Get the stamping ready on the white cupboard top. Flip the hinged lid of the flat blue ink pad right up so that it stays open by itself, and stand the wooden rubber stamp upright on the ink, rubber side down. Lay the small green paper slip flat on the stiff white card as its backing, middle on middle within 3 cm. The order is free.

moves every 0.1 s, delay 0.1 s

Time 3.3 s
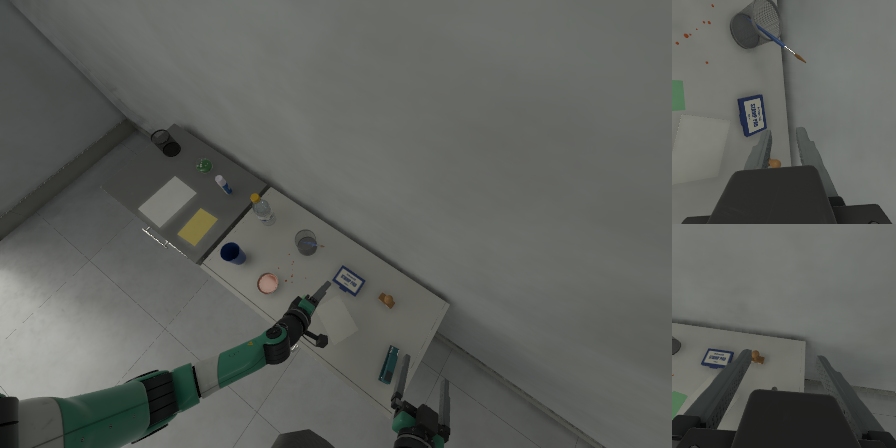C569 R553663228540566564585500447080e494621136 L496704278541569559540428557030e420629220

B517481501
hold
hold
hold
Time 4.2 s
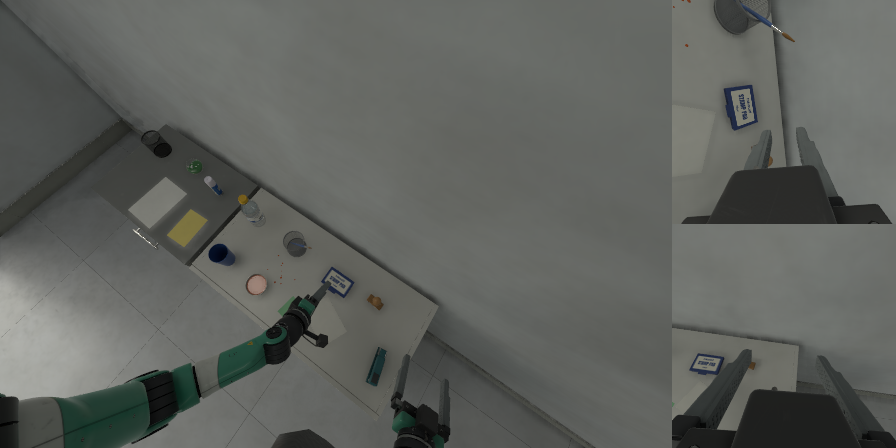C570 R552667221540566564585500447080e496625130 L495708272542569559540428557030e423633214

R500513500e500513500 L500513500e500513500
R500520500e500521500 L500520500e499521500
R500526500e500525500 L500527500e501525500
R500532500e500527500 L500532500e503527501
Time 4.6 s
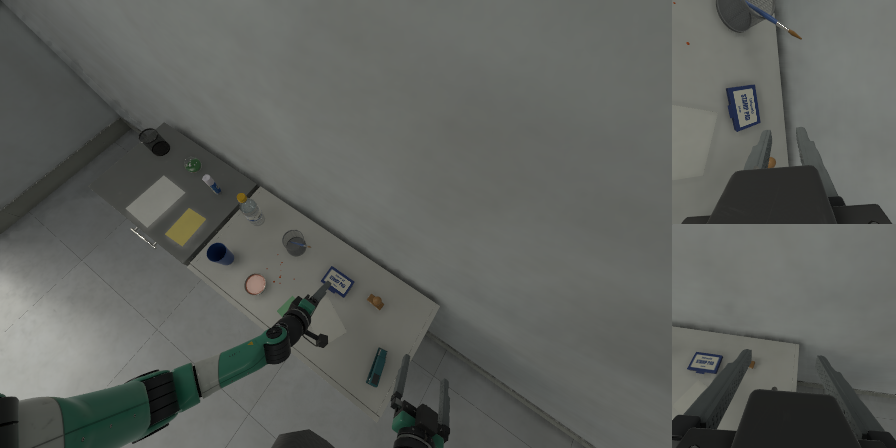C569 R551665228540566564585500447080e495621136 L494706278541569559540428557030e422629220

R500532500e500527500 L500532500e502527501
R500530500e500527500 L500529500e501527500
R500527500e500527500 L500527500e500527500
R500526500e500527500 L500527500e500527500
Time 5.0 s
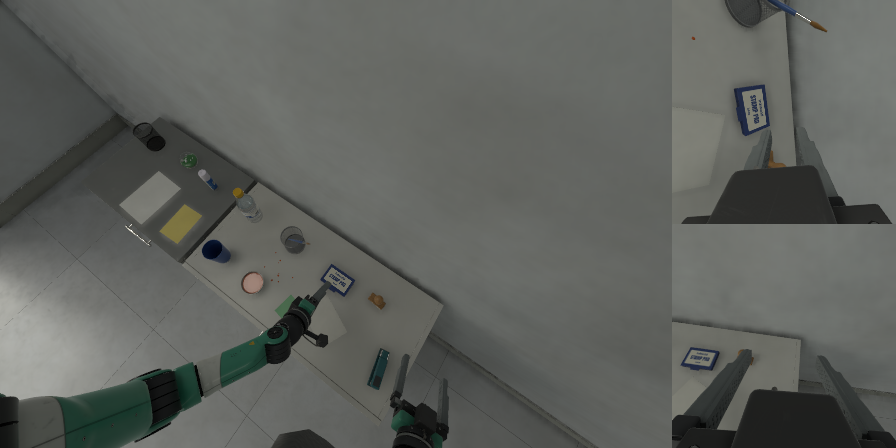C569 R553666229539566564585500448080e497621137 L495707279541569559539428557030e424629220

R500527500e500527500 L500527500e500527500
R500527500e500527500 L500527500e500527500
R500528500e500527500 L500527500e500527500
R500527500e500527500 L500527500e500527500
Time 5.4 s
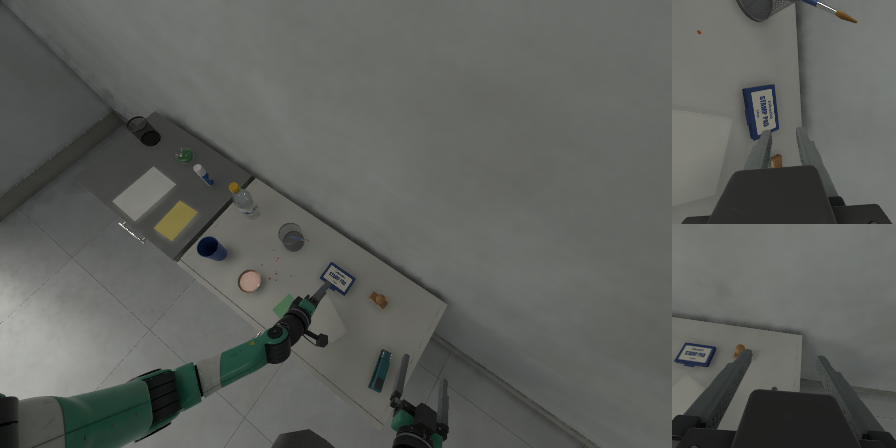C569 R548666229540566564585500447080e492620138 L491707279541569559540428557030e420629221

R500526500e500527500 L500526500e500527500
R500526500e500527500 L500526500e500527500
R500526500e500527500 L500526500e500527500
R500526500e500527500 L500527499e500527500
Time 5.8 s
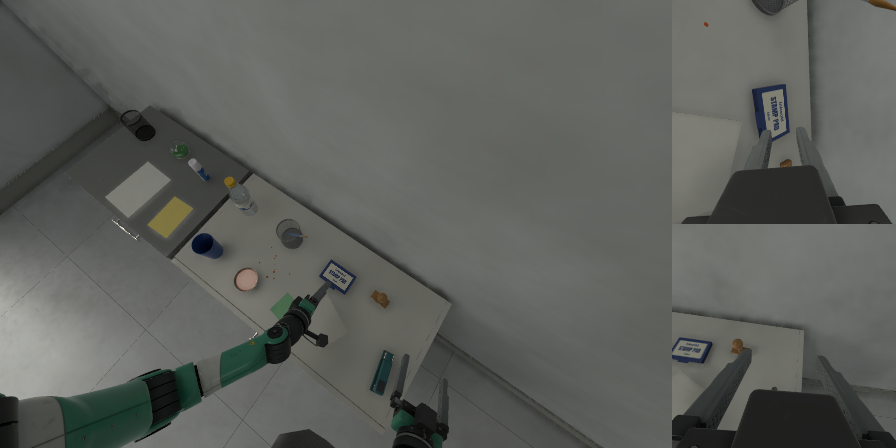C569 R551667228539566564585500448080e495621136 L493707277541569559539428557030e422629219

R500526500e500527500 L500526500e500527500
R500524500e500527500 L500524500e498527499
R500519500e500525500 L500519500e496525498
R500512500e500517500 L500512500e497517499
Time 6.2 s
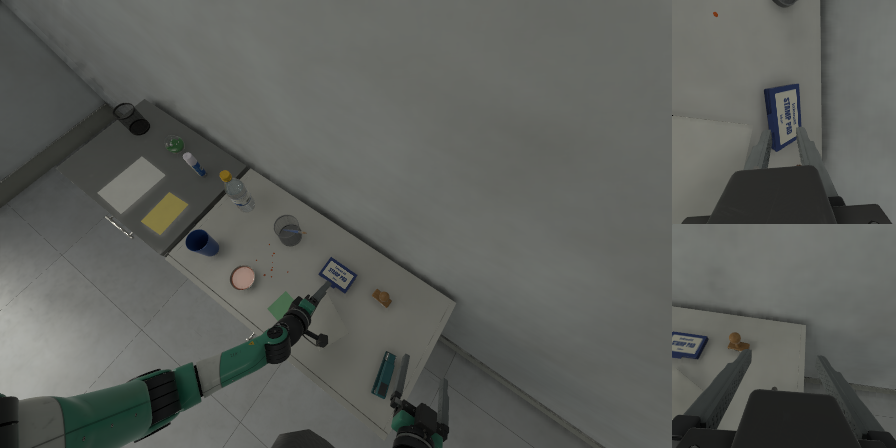C569 R547668226540566563585500447080e490623135 L490709277542569559540428557030e418632219

hold
hold
hold
L503507504
L506514509
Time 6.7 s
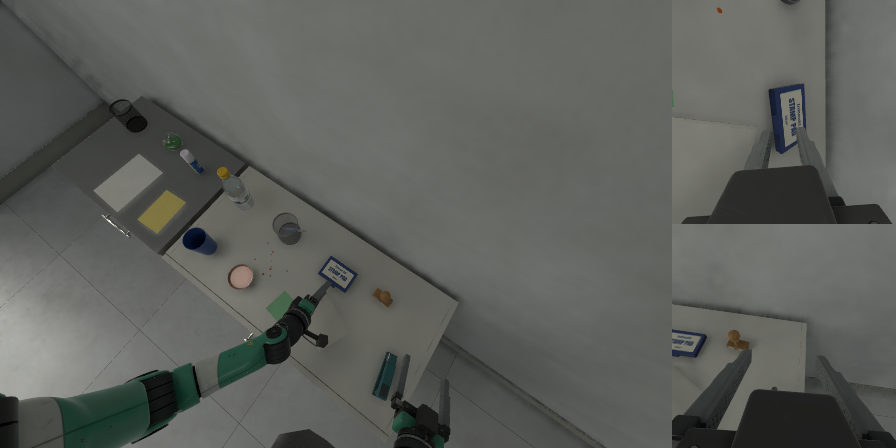C569 R548661227541566563584500446080e491619137 L492702278542569558541428556030e419627221

R500500500 L509518513
L510517513
L509513512
L507509510
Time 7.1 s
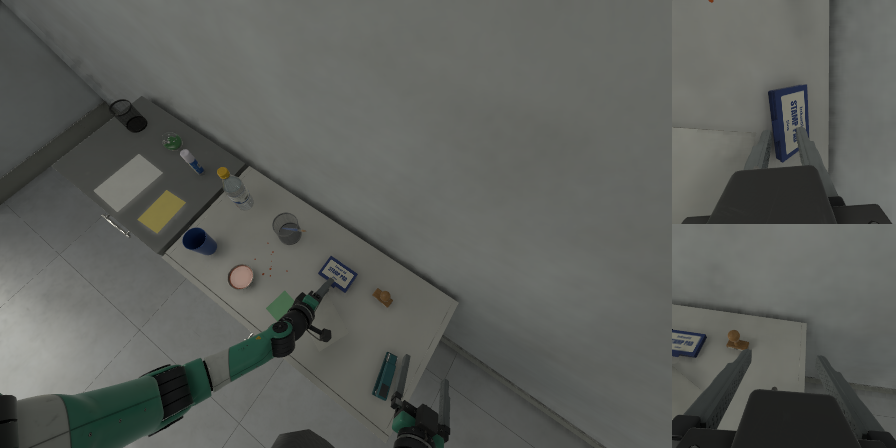C569 R549666223540566564585500448080e493624132 L494712277541569559539428557030e425632217

L505505507
hold
hold
hold
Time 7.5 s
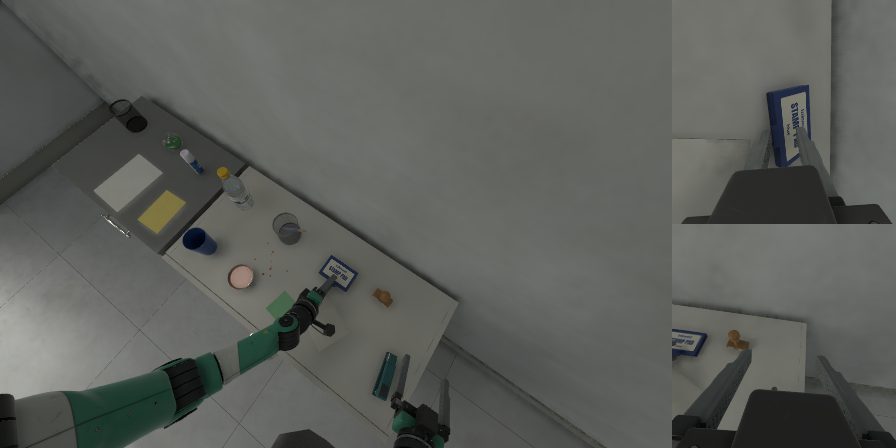C569 R548661227541566563584500446080e491619137 L496709284542569558541428556030e429628225

L501492501
L502483503
L503474506
L505470508
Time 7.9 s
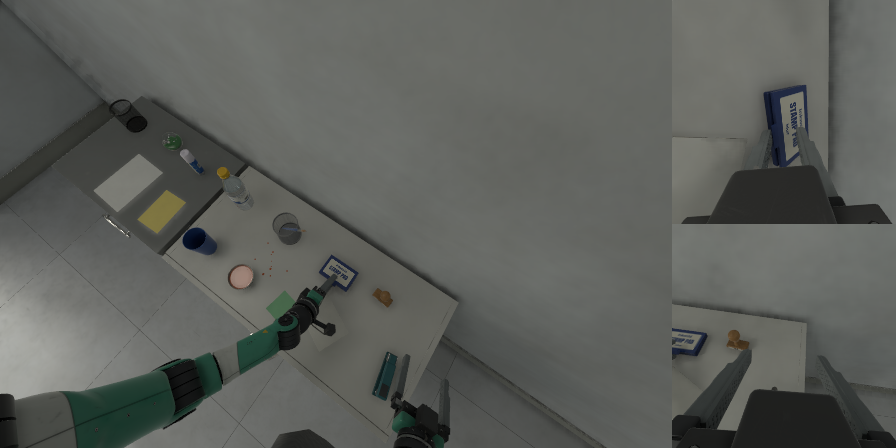C569 R549666223540566564585500448080e493624132 L496712280541569559540428557030e428632219

L509468513
L513468518
L517471523
L519475528
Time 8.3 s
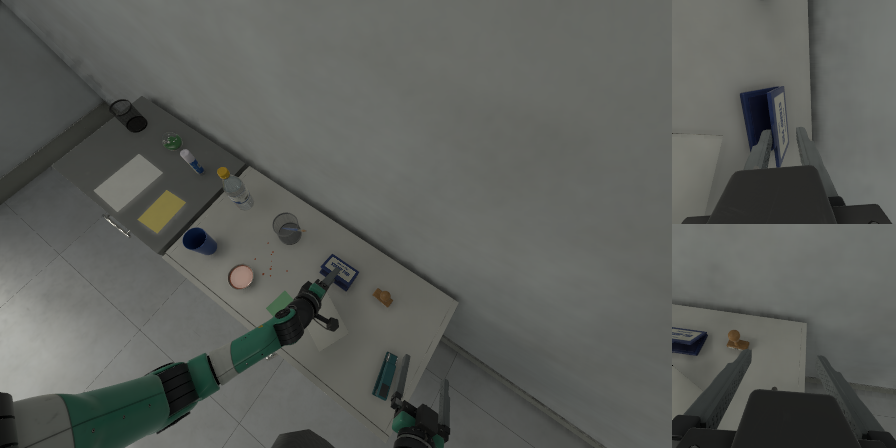C569 R548661227541566563584500446080e491619137 L499697288542570558541428557030e426627224

L522482531
L522488532
L521495531
L519500528
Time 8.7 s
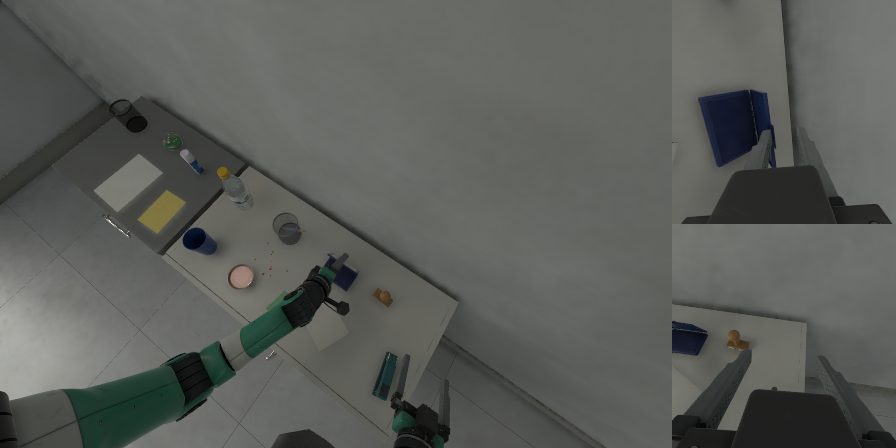C569 R548661227541566563584500446080e491619137 L506690298542570558541428556030e433627228

L517504524
L514506519
L509505512
hold
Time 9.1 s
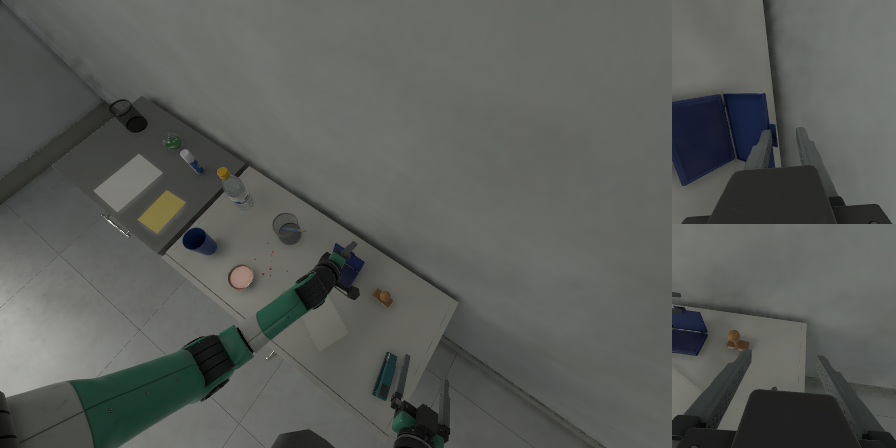C569 R548661227541566563584500446080e491619137 L512691306542570558541428556030e441626235

L501500502
hold
hold
hold
L493497488504506504500
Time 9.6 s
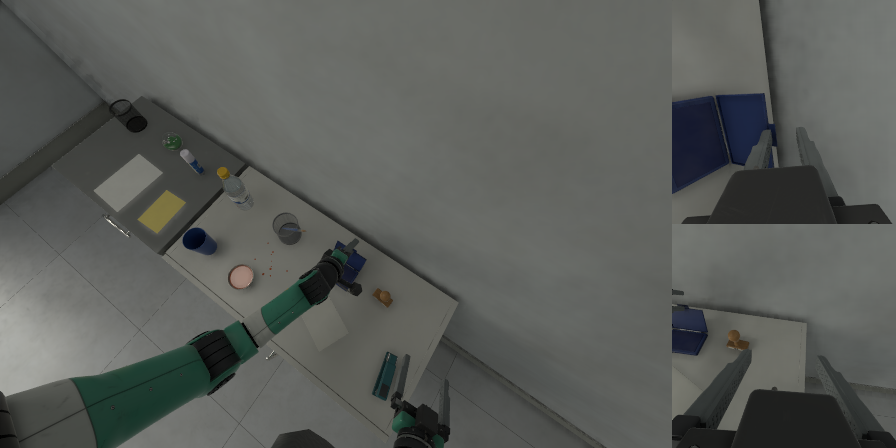C569 R548661227541566563584500446080e491619137 L513691308542569558541428556030e443625237

L487493476508513508504
L488492465512521513500
L495493464515526515506
L506496466517529517500
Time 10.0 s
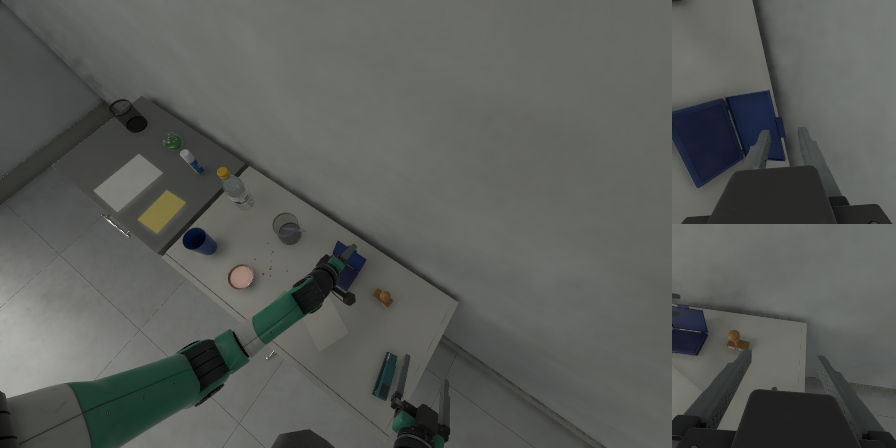C569 R548666223539566564585500448080e493624132 L509695297543569559551428547034e437632225

L513499469517530518504
L518500471517531518500
L520501472517531518505
L520501472517531518500
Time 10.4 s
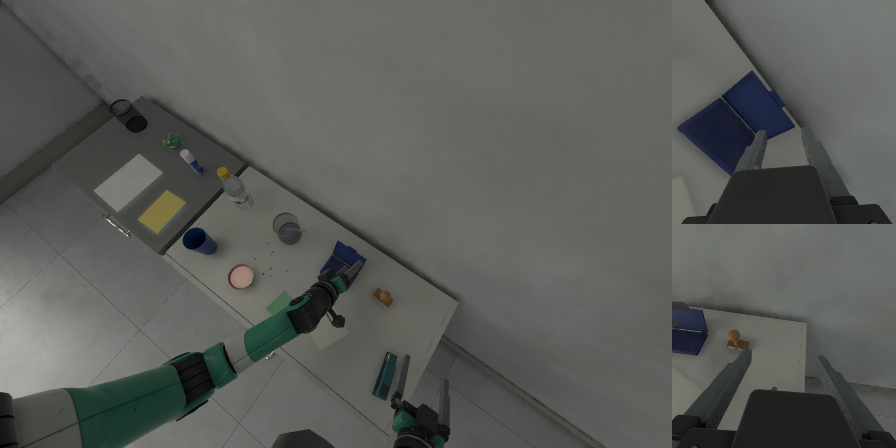C569 R548661227541566563584500446080e491619137 L513689291550567556576435510043e433627228

L519502472518531518504
L519502472517531518500
L519502472517531518505
L519501471517531518500
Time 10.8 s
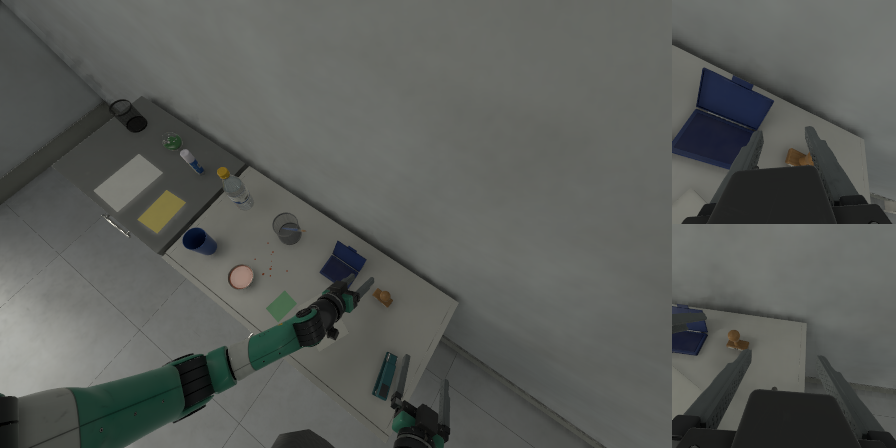C569 R549666223540566564585500448080e493624132 L519694277554567552584455471052e433632221

L519501471517531518504
L518501472517530517500
L517502474516528516500
L514502479513522513500
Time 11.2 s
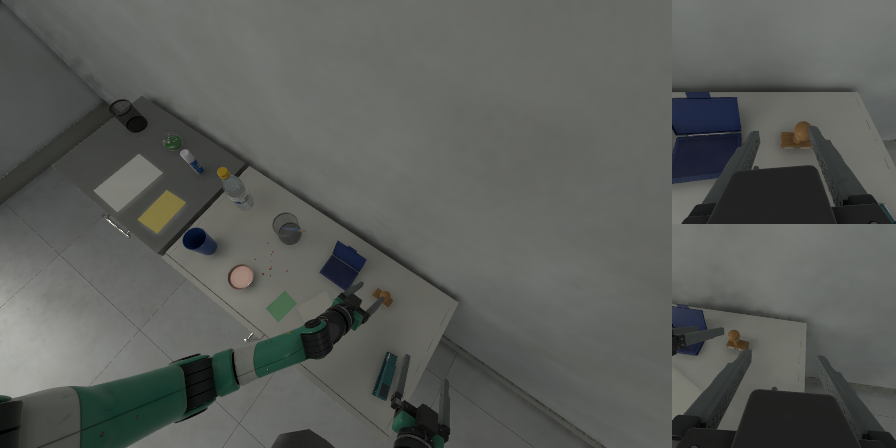C569 R548661227541566563584500446080e491619137 L526689272558569544573481434061e435627227

L510501485509516510500
L506501492505509506500
L503501496502505503504
hold
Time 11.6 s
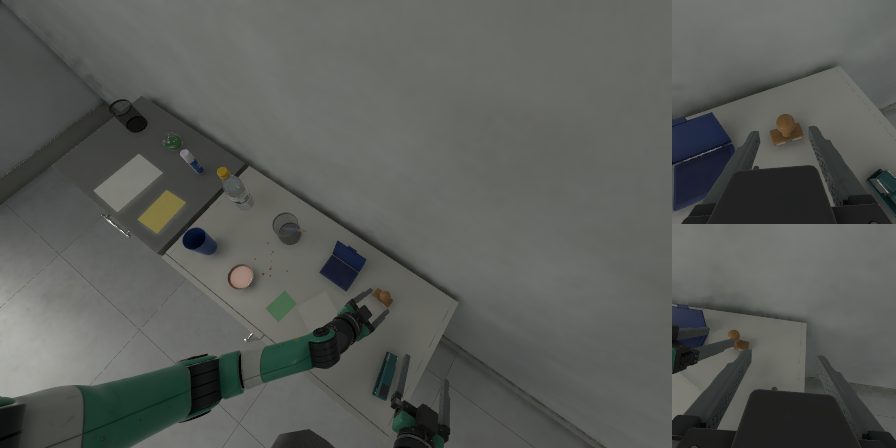C569 R549666223540566564585500448080e493624132 L529695262557571542560499420061e438632221

L500500500
L500499500500500499497
hold
L500500500
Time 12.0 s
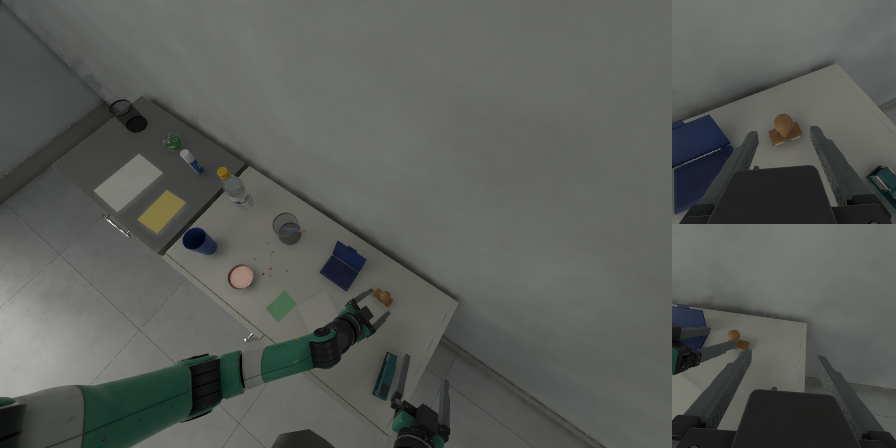C569 R548661227541566563584500446080e491619137 L530690266558571540557500418065e438627227

hold
hold
hold
L505510505500500500496
L511520509500500500493
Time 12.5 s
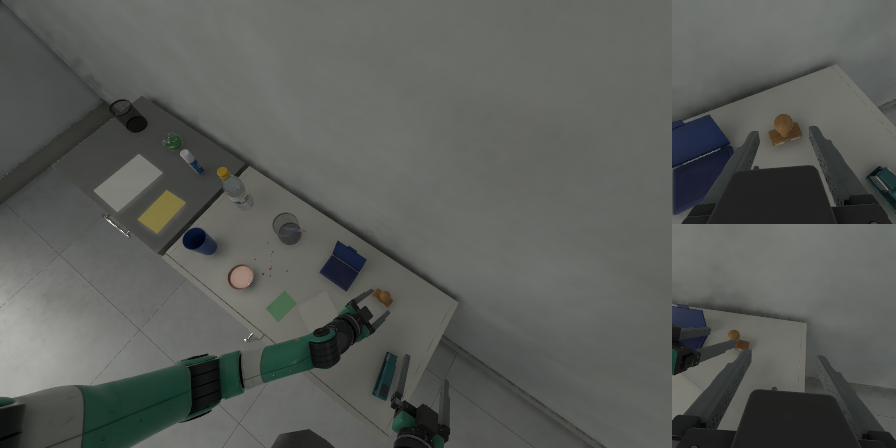C569 R548661227541566563584500446080e491619137 L530690266558570540557500418062e437627227

L517527514
L519527514500500500497
L517523513
L515519510
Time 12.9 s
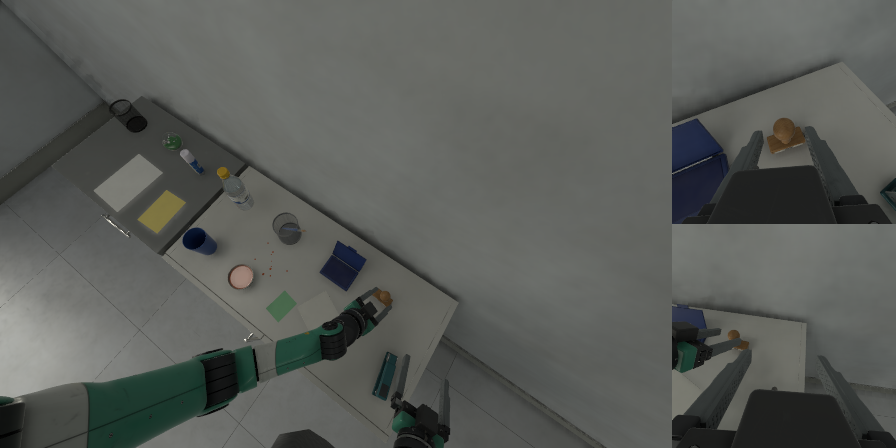C569 R549666223540566564585500447080e493624131 L534702265558570542558500419052e447630224

L509512506499500501500
hold
hold
L500501500
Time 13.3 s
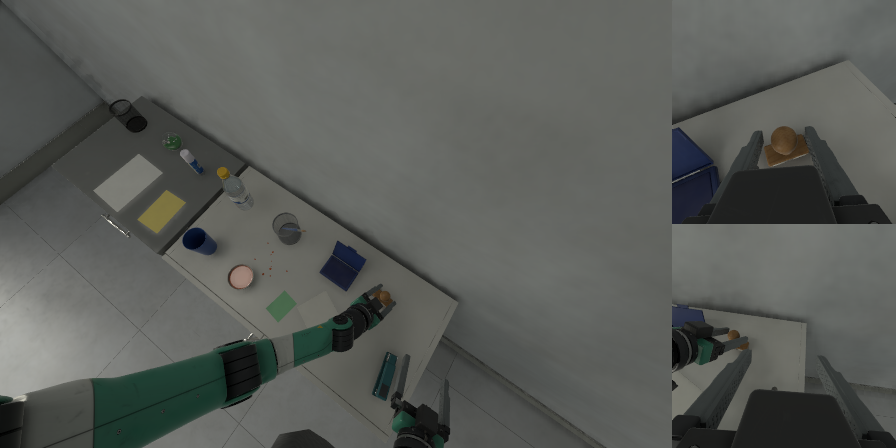C569 R549666223540566564585500448080e493624131 L538707268558571541558500419052e455627227

hold
L501500500500500500460
L500500500500500500460
L500500500500500500460
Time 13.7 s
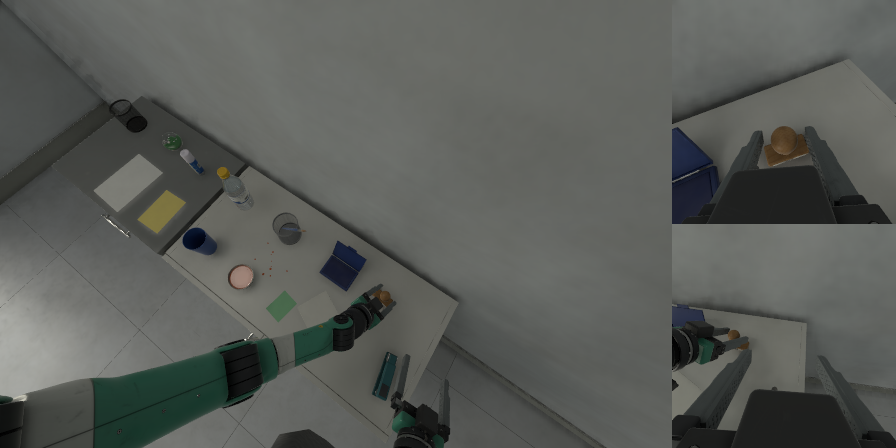C569 R549666223540566564585500448080e493624132 L538708268557571541558500419052e456627227

L500500500500500500460
L500500500500500500469
hold
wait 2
L496484501
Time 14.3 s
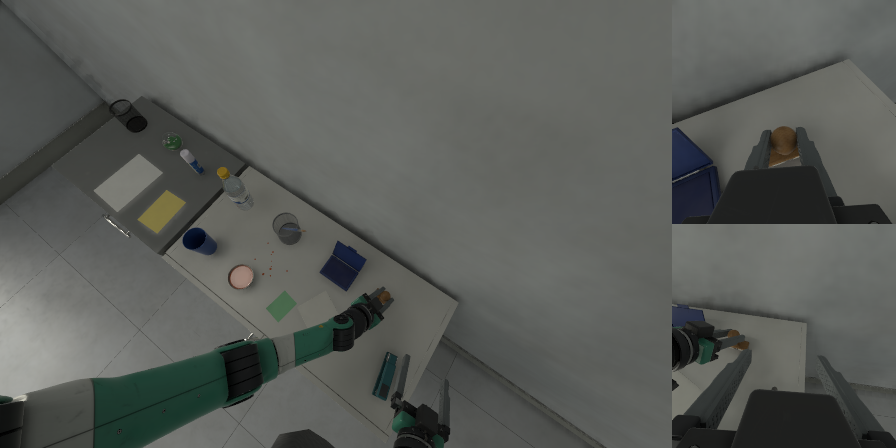C569 R548661227541566563584500446080e491619137 L538702272558571540557500418029e455622233

L489470503500499500500
L473466511
L457474521500498500500
L446486531501497499500
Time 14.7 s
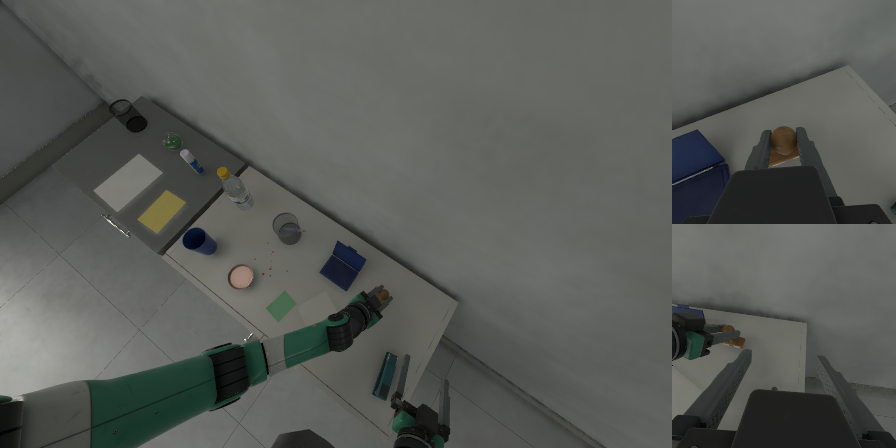C569 R549666223539566564585500448080e493624132 L535700269557571541559500419029e448630225

L441493537501496499500
L439498539501495500500
L441501538501495500500
L453510530
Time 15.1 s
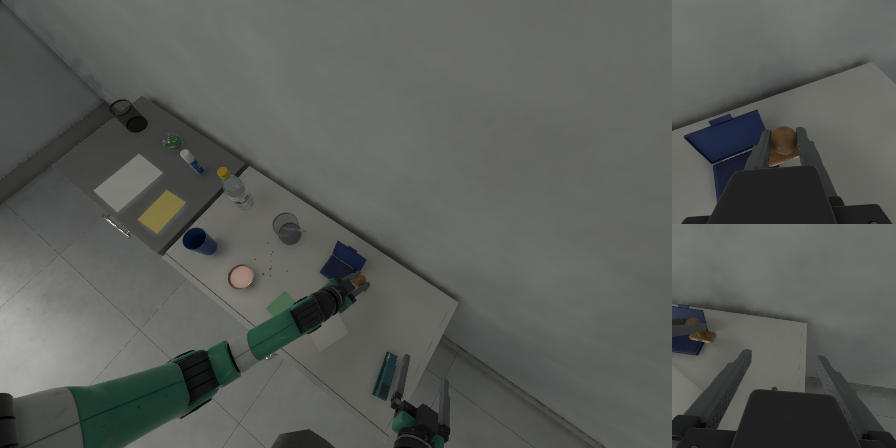C569 R548661227540566563584500446080e491619137 L517692285557571542560499420029e433627228

L467518521501497500500
L482517511
hold
hold
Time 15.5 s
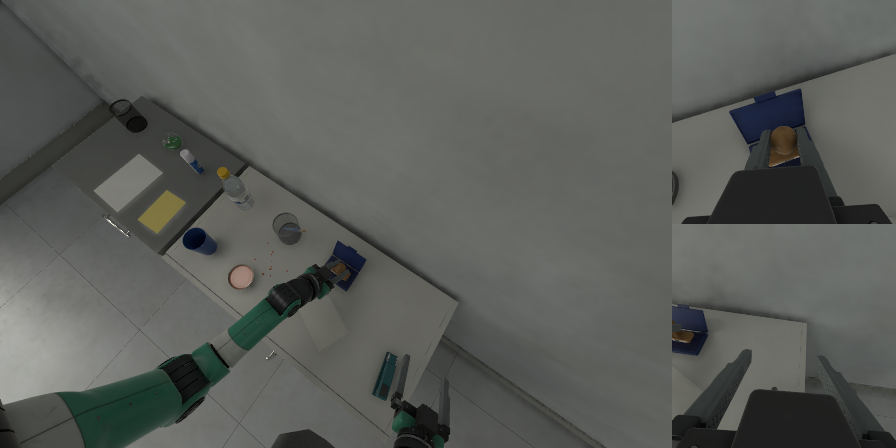C569 R548661227541566563584500446080e491619137 L504696293555570544563500422029e430627227

L499501501
hold
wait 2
L500502500
L500504500
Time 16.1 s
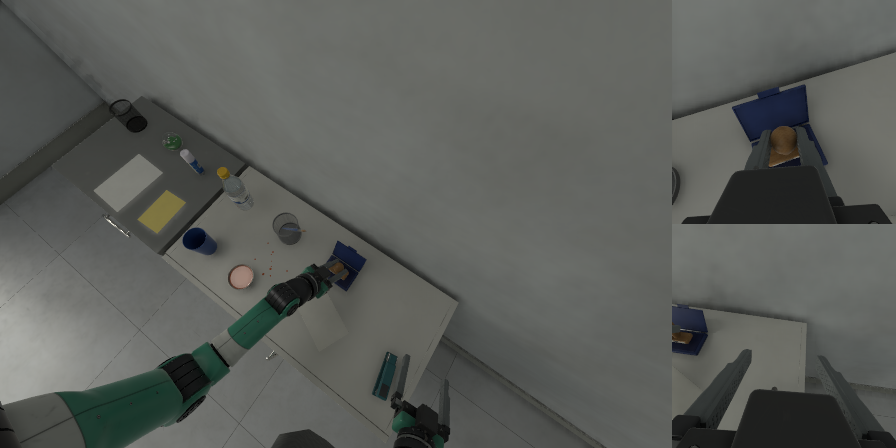C569 R548661227541566563584500446080e491619137 L503697293555571545563500422029e430627227

L500506500
L500506500
L500505500
L501502500500500500529
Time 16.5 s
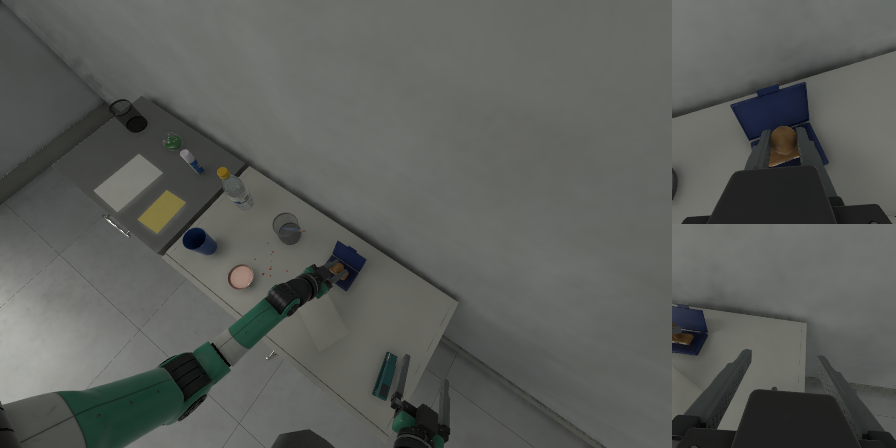C569 R548661227541566563584500446080e491619137 L503699293555571545563500422029e431627227

hold
hold
hold
hold
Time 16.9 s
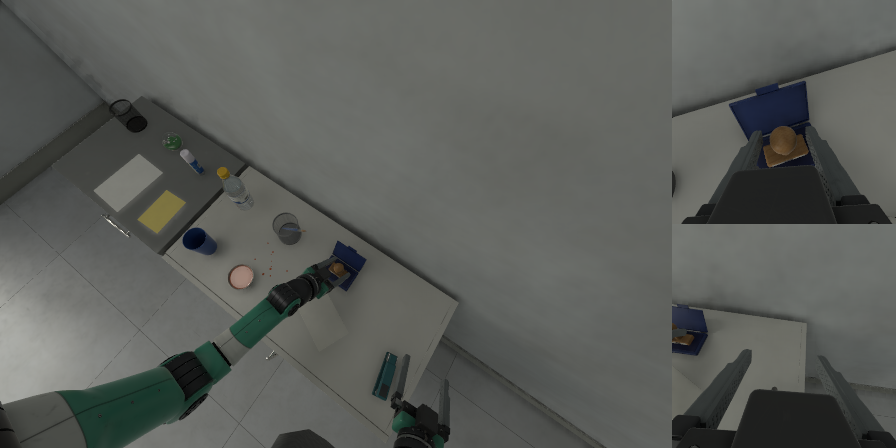C569 R548661227541566563584500446080e491619137 L504699293555571545563500422058e431627228

hold
L487496490
L473493479500500500503
L454494466498499502500
L442499460497498503507
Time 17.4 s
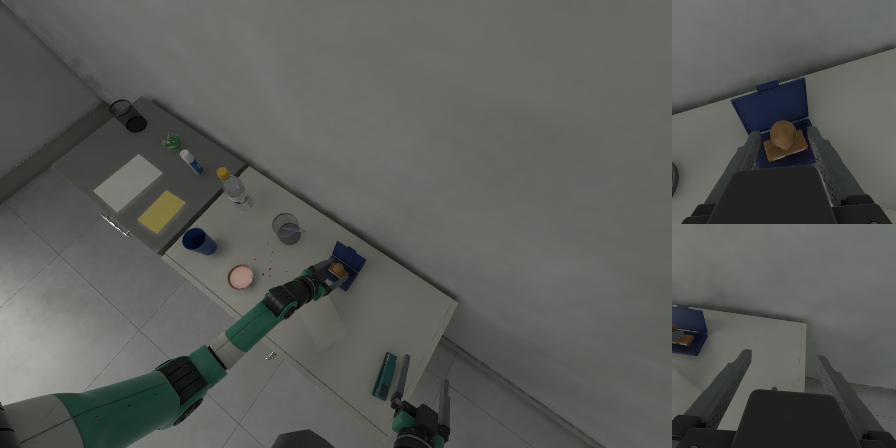C569 R549666223540566564585500448080e493624131 L500703286554571546565500424058e428633218

L433506459496497505500
L428513461494496506505
L428517463494495507500
L432517465494495507500
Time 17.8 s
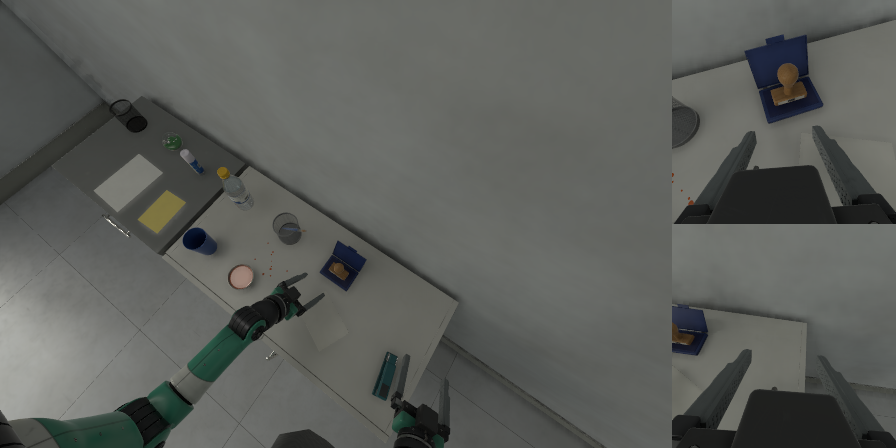C569 R548661227541566563584500446080e491619137 L479699278550575543565500424070e416624208

L444514471495496506500
L459510478496497504500
L476506488
L488503494499499502505
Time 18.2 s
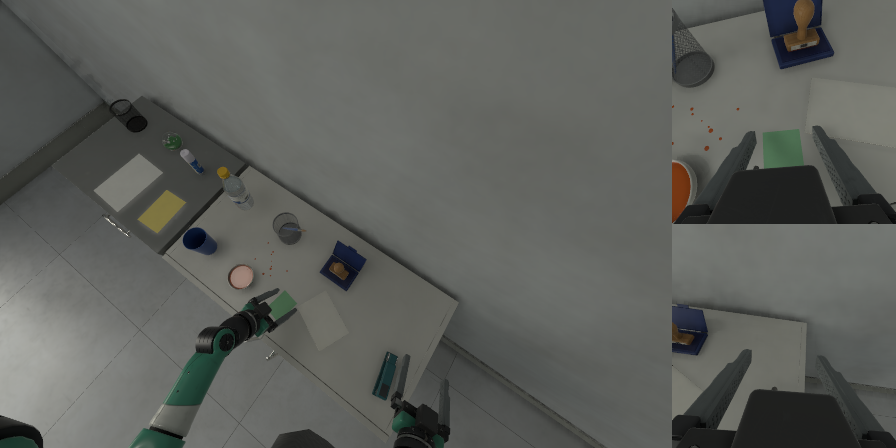C569 R548661227541566563584500446080e491619137 L460704268543581540569500427070e422620194

hold
hold
L500501500500499500497
hold
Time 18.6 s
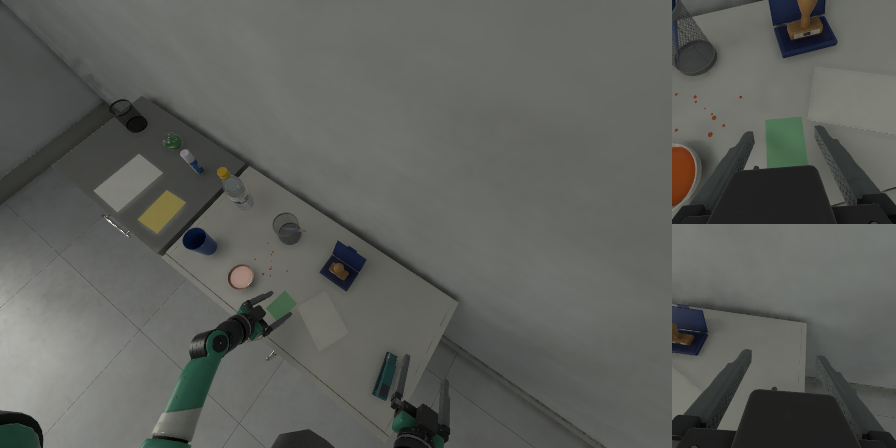C569 R548661227541566563584500446080e491619137 L457705267541582540569500428075e425620192

L500500500500500500507
hold
hold
hold
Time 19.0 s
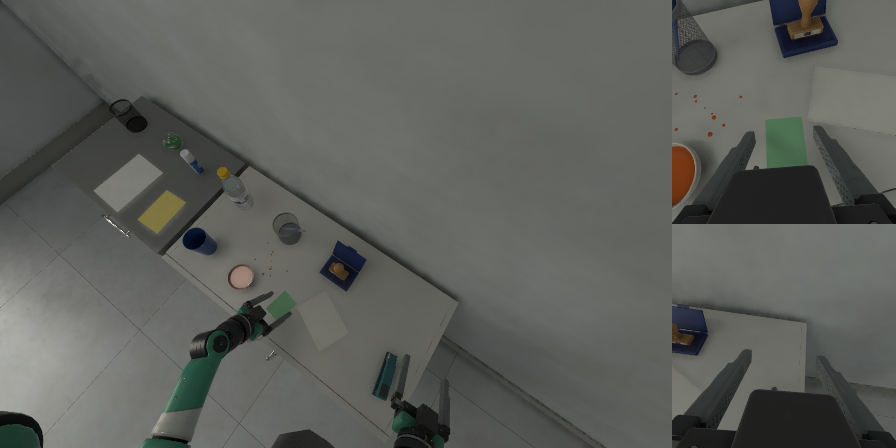C569 R548661227541566563584500446080e491619137 L457705267541582540570500428072e425620192

L500511500496500503500
L501520501493500506500
L501524502492500508500
L501521502493500508500
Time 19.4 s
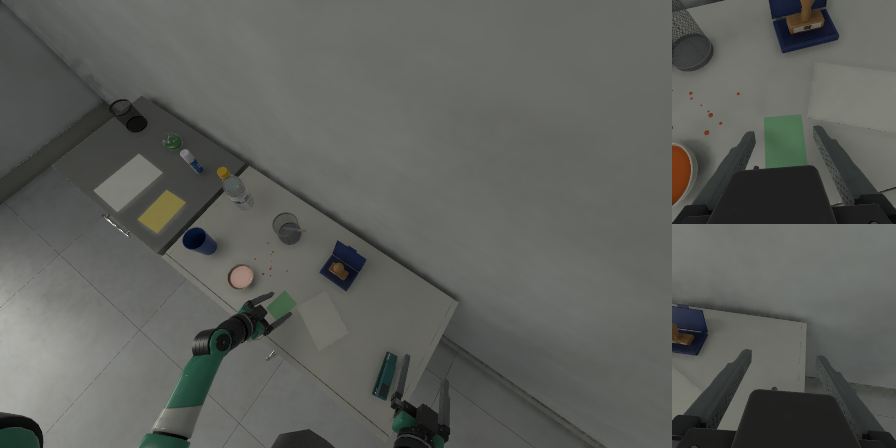C569 R549666223540566564585500448080e493624132 L456713261538584538571499429072e424626188

L501514501
L500507500
hold
hold
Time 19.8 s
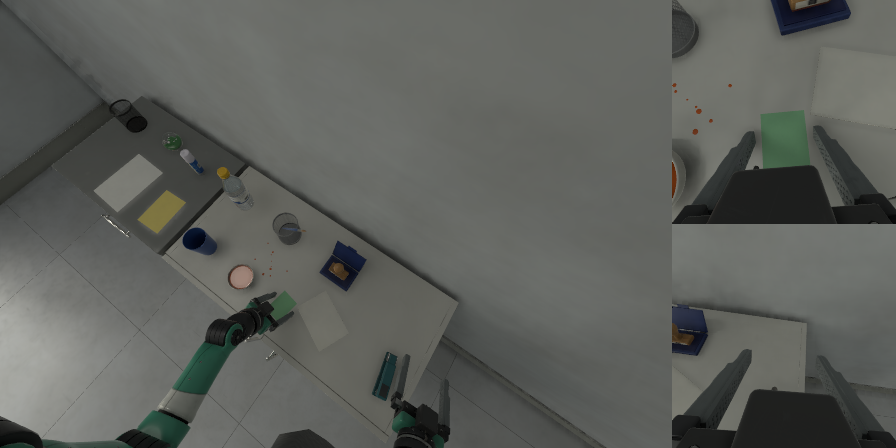C569 R548661227541566563584500446080e491619137 L457713267533589532570500428072e420623201

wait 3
L501502500
hold
L500503500
L500503501
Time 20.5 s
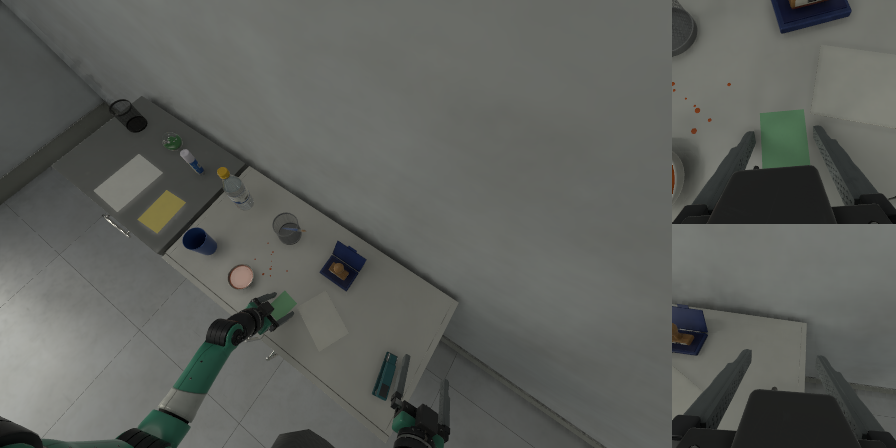C569 R548661227541566563584500446080e491619137 L457714267533589532569500428072e420623201

L500503501
L500503501
hold
L500503501499500500480
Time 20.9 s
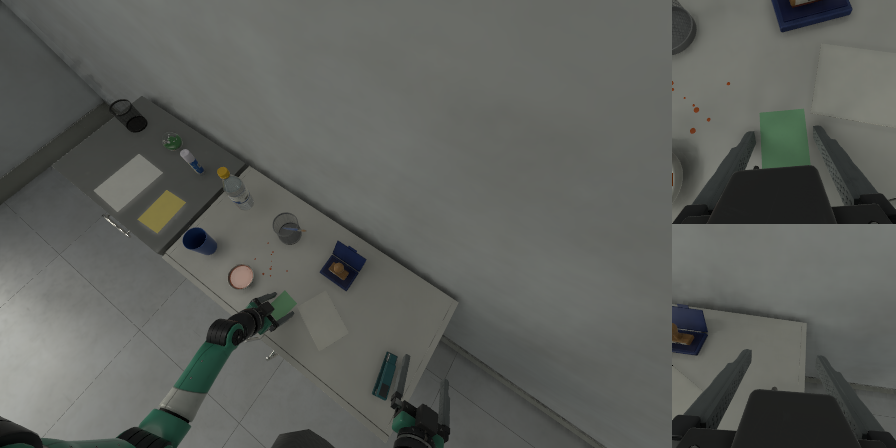C569 R549666223540566564585500448080e493624132 L457719261532589533571500429072e421628195

hold
L500502501
L501502500
hold
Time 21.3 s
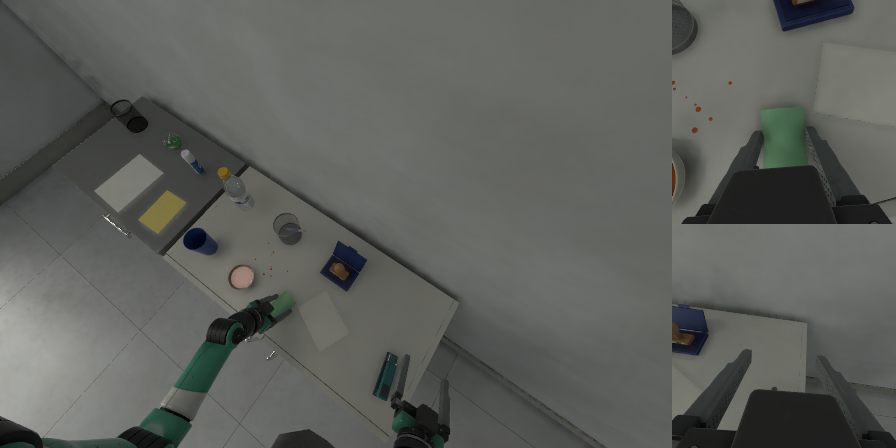C569 R548662227541566563584500446080e491619137 L456714268533589531569500428052e421623201

hold
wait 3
L502499499
L502497499500500500490
L502493500500500500490
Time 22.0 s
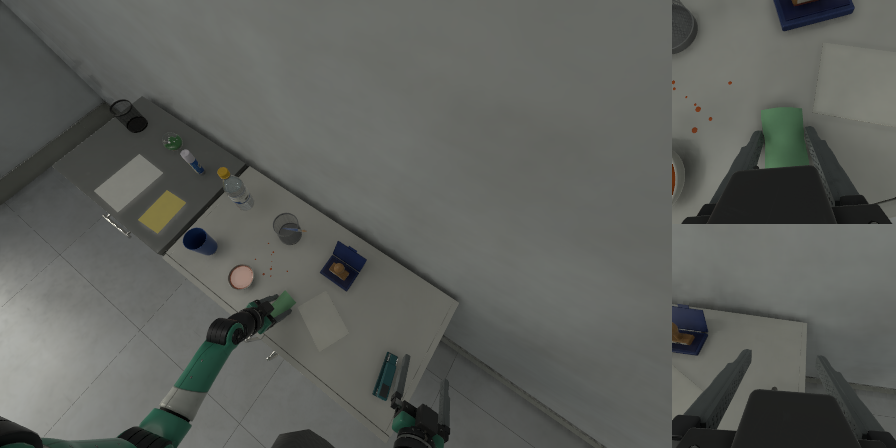C569 R548661227541566563584500446080e491619137 L457714267532589531570500428052e421623201

L501491500500500500490
L501489500
L500490500500500500504
L500492500
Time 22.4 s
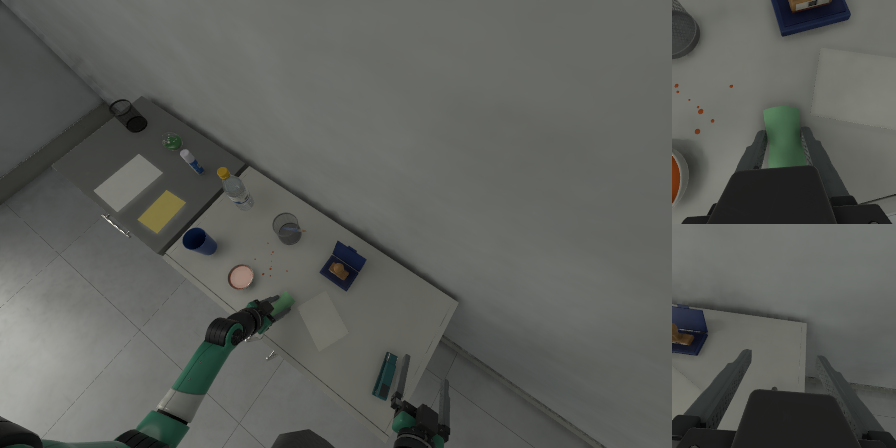C569 R549666223540566564585500448080e493624132 L457716262532589532571500429042e421628194

hold
hold
hold
hold
